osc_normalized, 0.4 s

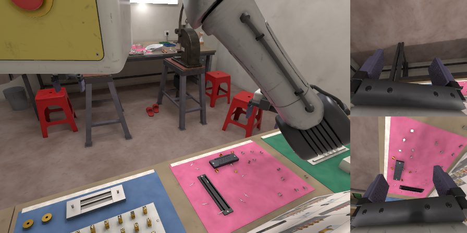R 245 -590 189, 0 0 -100, -72 -69 0, 94. L 537 187 198, 0 0 -100, 0 -100 0, 94. Base. Camera -339 -189 554, 86 -11 -51, -10 -99 3

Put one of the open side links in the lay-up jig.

[0.000, 0.000, -0.082, 0.000, 0.000, 0.000, -1.00, -0.001, -0.001, -0.082, 0.000, 0.000, 0.000, -1.00, 0.000, 0.000, 0.000]
